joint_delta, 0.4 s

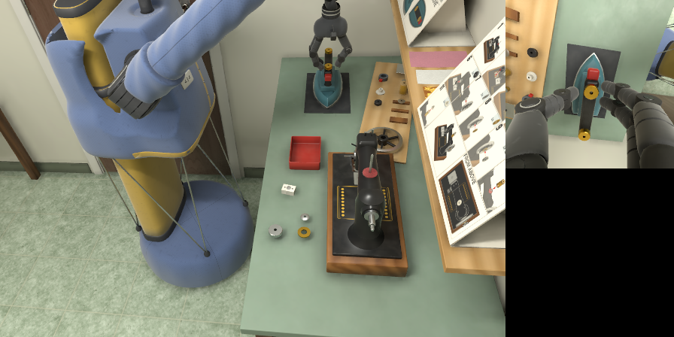R joints 132 2 -112 107 -58 34 7, 606 183 942, 0 1 -100, -99 -15 0, 37, tips 0 -31 176, 15 29 178, -15 29 178. Torso joints 479. Base. Camera 702 -1211 1801, -21 68 -70, 97 21 -9

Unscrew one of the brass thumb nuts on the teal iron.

R463512541497441479943499t500500500i500500500m500500500 T501 B500500500
